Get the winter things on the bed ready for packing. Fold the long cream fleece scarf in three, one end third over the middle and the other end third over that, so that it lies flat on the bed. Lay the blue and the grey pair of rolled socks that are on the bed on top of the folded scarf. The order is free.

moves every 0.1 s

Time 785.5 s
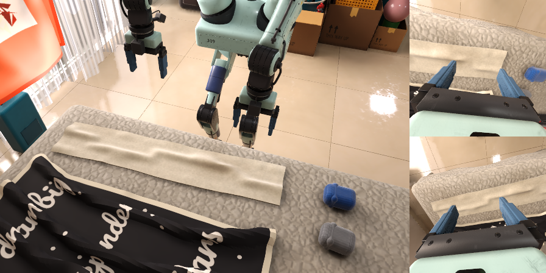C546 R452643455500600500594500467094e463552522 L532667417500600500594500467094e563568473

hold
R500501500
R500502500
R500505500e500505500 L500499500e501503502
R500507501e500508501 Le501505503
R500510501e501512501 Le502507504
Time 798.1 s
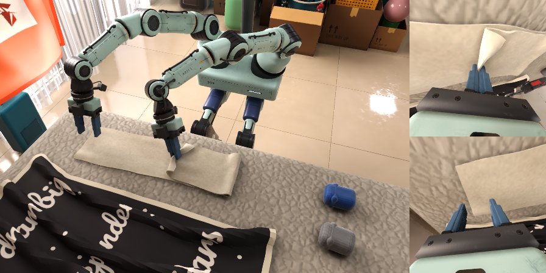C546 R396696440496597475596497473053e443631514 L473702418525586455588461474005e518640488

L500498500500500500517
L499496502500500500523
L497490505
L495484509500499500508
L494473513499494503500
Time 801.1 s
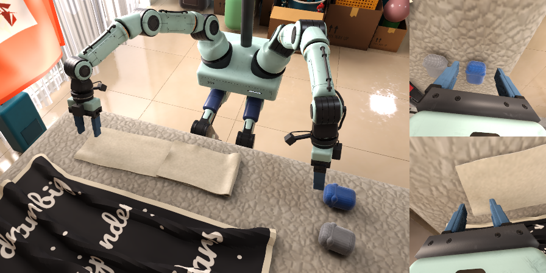C546 R396696440496597475596497473053e443631514 L583687387517597485537507592082e575619470

L544515484499492503500
L536516487500496501503
L523512492
L512507496500500500500
hold
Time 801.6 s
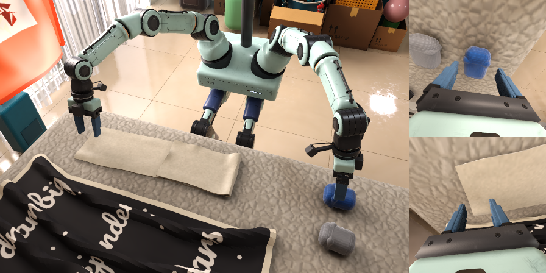C546 R396696440496597475596497473053e443631514 L595692383516598486533508594085e581629465

hold
hold
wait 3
R497509498499500500500
R495518497
R494526496
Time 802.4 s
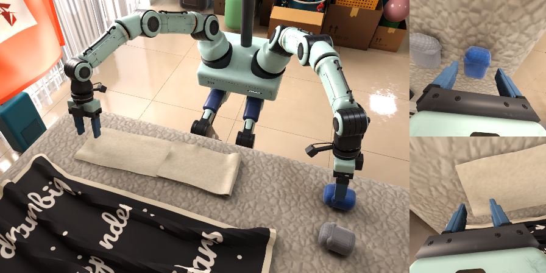C546 R395697440496597474596497473053e442632514 L595692383516598486533508594085e581629465

R496527497500499500500
R497523498
R499517499
R499510500
hold
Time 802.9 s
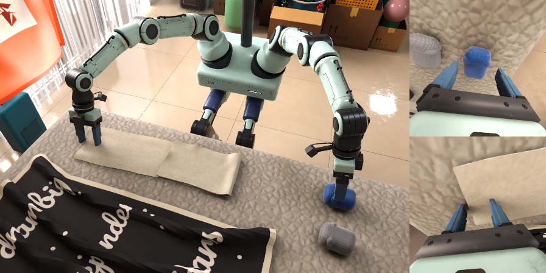C546 R394707439496596474596496473053e441637513 L595692383516598486533508594085e581629465

L500500500
hold
hold
R502504499500500500491
R503504499501500501483
R503504499
